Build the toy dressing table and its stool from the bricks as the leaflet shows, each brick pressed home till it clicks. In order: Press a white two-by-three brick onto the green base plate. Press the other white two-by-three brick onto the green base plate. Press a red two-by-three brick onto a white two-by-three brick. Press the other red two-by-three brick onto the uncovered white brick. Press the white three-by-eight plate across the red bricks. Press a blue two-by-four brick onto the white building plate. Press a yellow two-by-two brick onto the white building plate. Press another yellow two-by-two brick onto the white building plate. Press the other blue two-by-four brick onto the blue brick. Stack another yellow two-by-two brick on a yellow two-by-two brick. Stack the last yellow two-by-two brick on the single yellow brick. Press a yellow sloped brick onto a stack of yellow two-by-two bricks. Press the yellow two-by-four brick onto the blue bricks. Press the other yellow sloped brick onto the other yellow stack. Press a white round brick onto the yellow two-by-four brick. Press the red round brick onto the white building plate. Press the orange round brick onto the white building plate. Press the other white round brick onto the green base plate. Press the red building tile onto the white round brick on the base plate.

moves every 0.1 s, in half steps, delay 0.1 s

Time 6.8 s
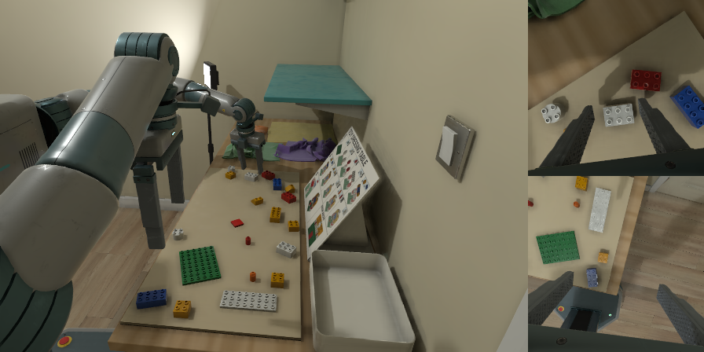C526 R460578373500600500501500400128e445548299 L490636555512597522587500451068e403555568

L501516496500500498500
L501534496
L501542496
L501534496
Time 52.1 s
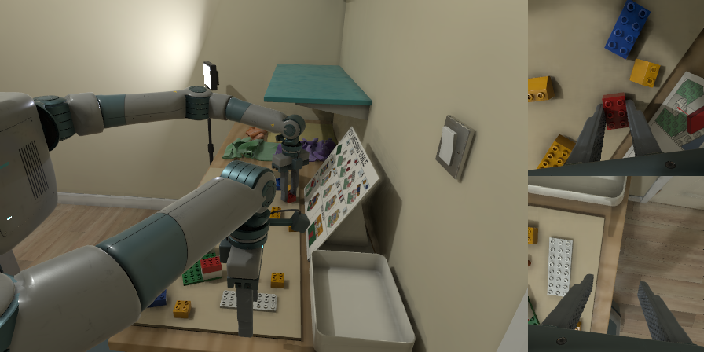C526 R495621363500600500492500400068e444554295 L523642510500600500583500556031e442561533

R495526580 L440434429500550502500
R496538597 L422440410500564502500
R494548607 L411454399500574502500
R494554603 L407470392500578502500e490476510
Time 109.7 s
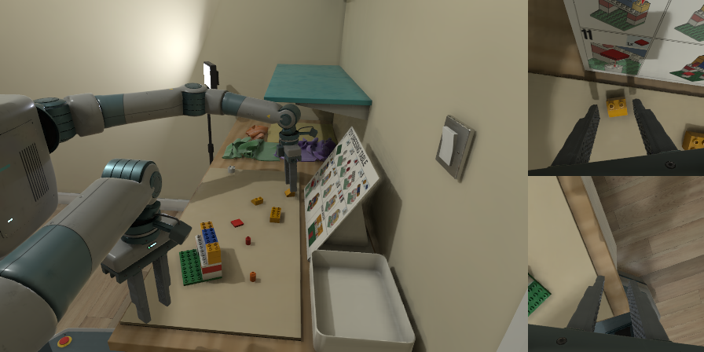C526 R451621363500600500445500416036e433558281 L527637521506600501520500402052e439561537

hold
hold
hold
L498518498
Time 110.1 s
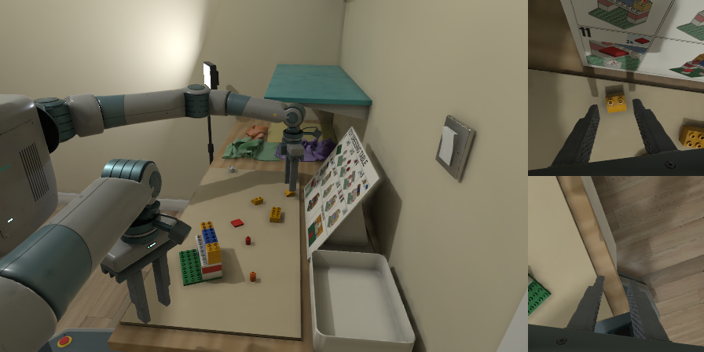C526 R451621363500600500445500416036e433558281 L526636520500600500520500402052e442561533

L498536498
L496544497
L498536498
hold
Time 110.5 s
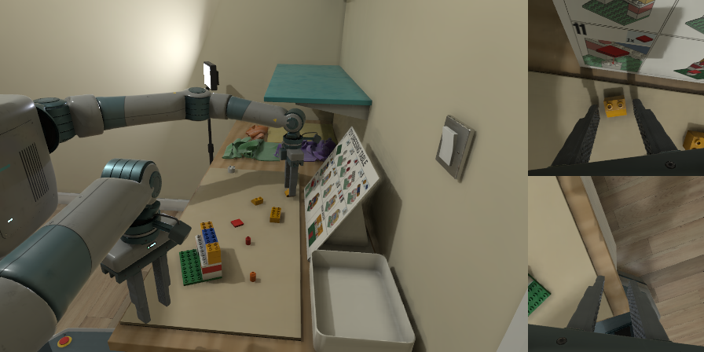C526 R451621363500600500445500416036e433558281 L526642520500600500520500402052e442563533

L498508500500498498460
L496500499500498498460
L496500499500500500460
L498498500500500500490
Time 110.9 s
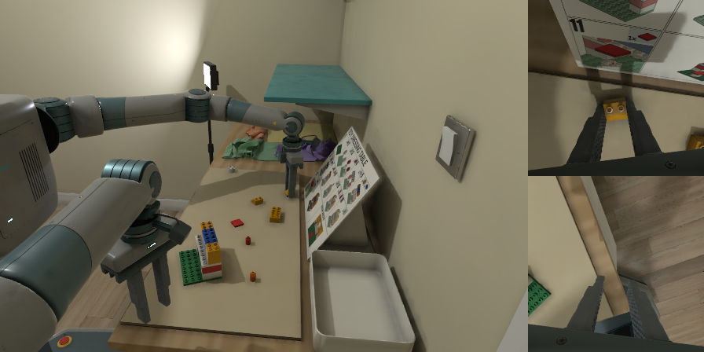C526 R451621363500600500445500416036e433558281 L526644520500600500521500402030e442565533

L498498500500500500490
L498496500500500500490
hold
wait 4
L492482488500496500500
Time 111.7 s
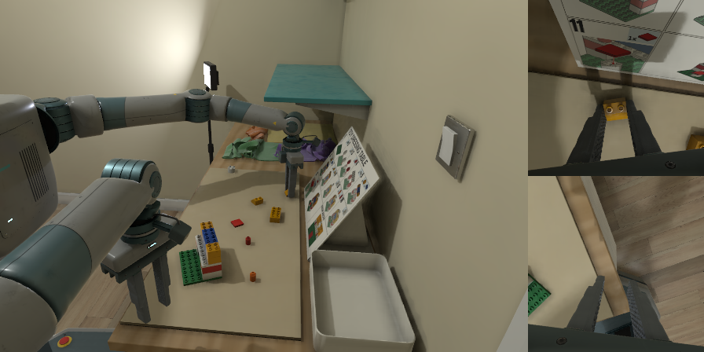C526 R451621363500600500445500416036e433558281 L526644520500600500520500402031e442565533

L483466472500488500500e499476506
L468450443500474500500
L451444413500462500500
L438444388500450500500
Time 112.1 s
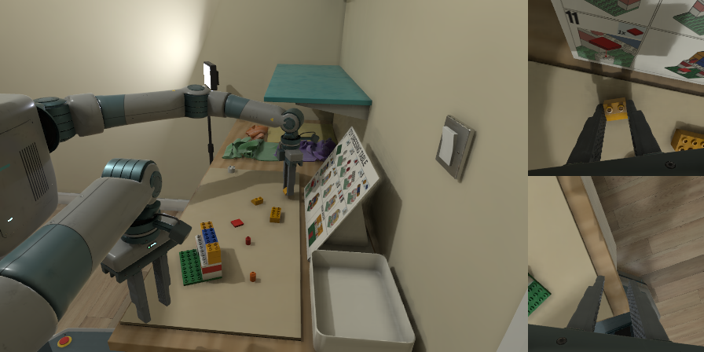C526 R451621363500600500445500416036e433557281 L523639515500600500529500404031e441561534

L431444373500442502500
L426448366498438502500
L425450361498438502500e507466485
L423454359498436502500e513466476
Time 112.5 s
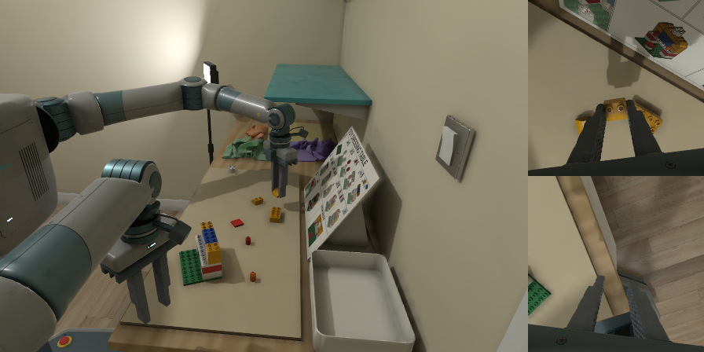C526 R451621363500600500445500416036e433557281 L511629491501600501561500421031e439554536

L423456359498436502500e521464463
L421458359498436502500
L423460359500436502500
L422462357500436502500
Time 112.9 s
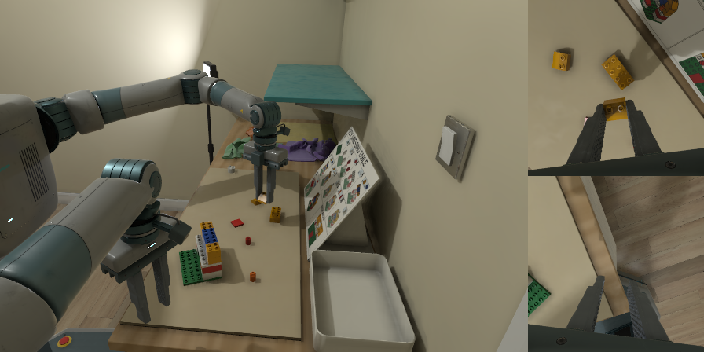C526 R451621363500600500445500416036e433558281 L501623471501600500583499444031e441549533

L422464357500434502500
L422466357498434502500e536466421
L422470357498434502500e535464415
L422474357498434500500
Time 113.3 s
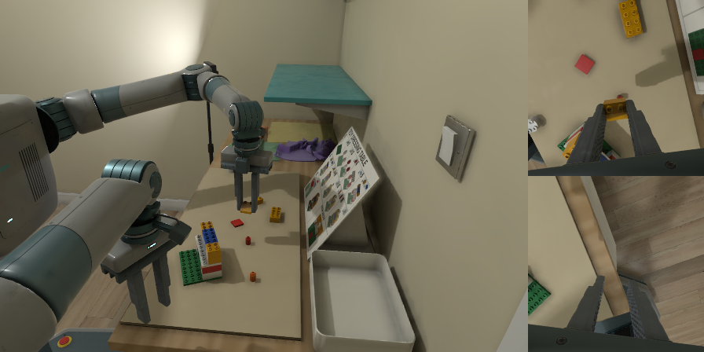C526 R451621363500600500445500416036e433558281 L487617444500600501599500483031e447541519

L423482359498436500500
L426492366498438500500
L434504379498444502500
L447512406500456502500
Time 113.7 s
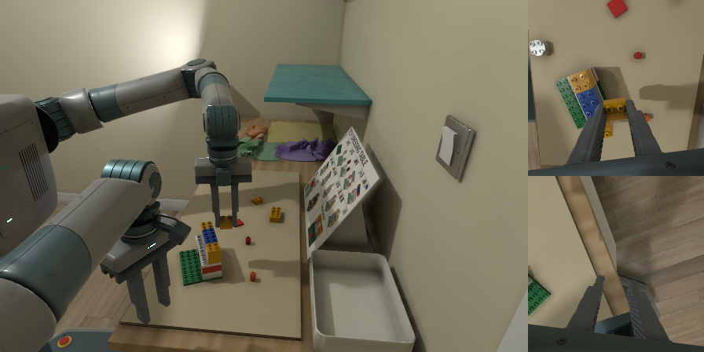C526 R451621363500600500445500416036e433558281 L476615421500600500598500518031e453537503

L463518436500470502500
L478514465498484500500
L490508486498492500500
hold
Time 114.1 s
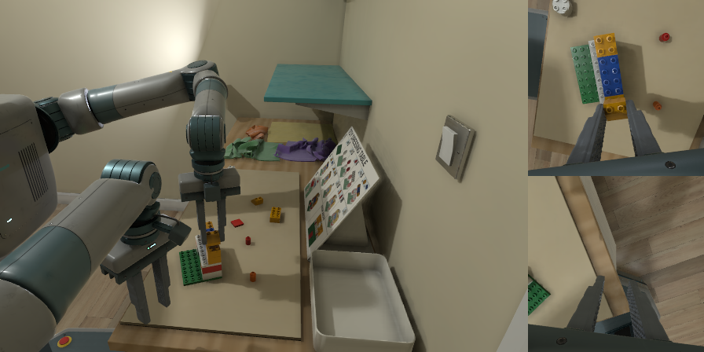C526 R451621363500600500445500416036e433558281 L471618413500600500595500531031e455538495

L498498502
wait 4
L499498506
hold
hold
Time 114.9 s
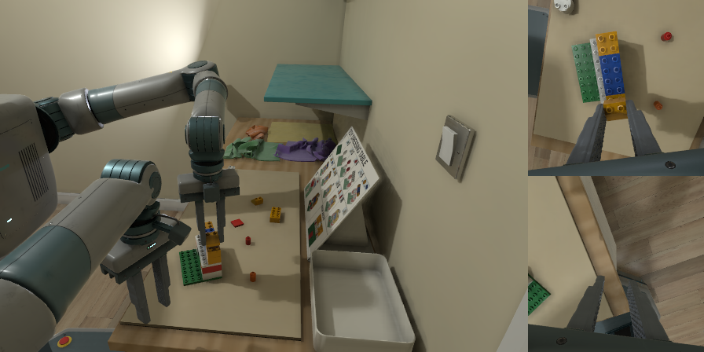C526 R451621363500600500445500416036e433558281 L471618413500600500595500532031e455538496

L497500504
Le499494496
hold
hold
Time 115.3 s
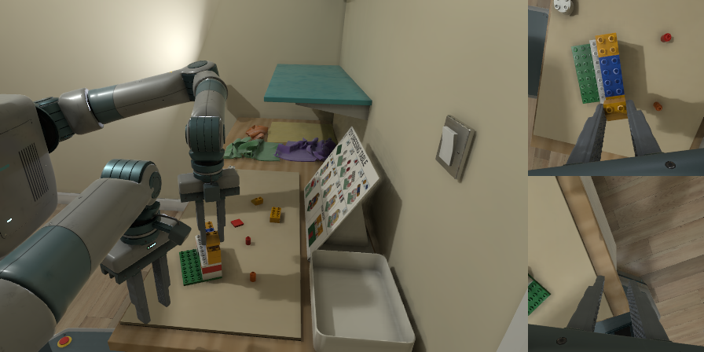C526 R451621363500600500445500416036e433558281 L471618414500600500595500532031e454537496

L498504500
L500510500
L500516500
L500516500
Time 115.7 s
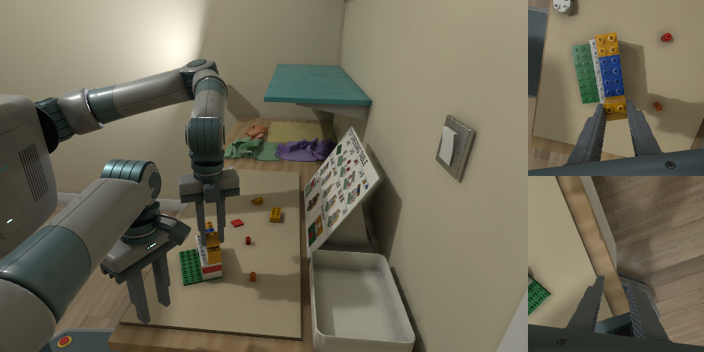C526 R451621363500600500445500416036e433558281 L471619413500600500595500532031e455537495

L498516502
L498516502
L498522502
L498528502
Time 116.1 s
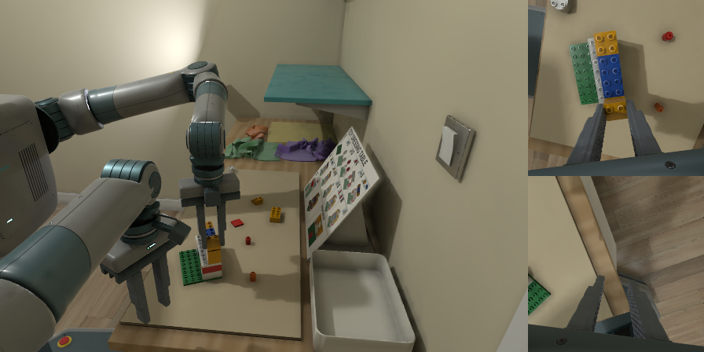C526 R451621363500600500445500416036e433558281 L471620413500600500595500532031e455538495

hold
hold
hold
hold
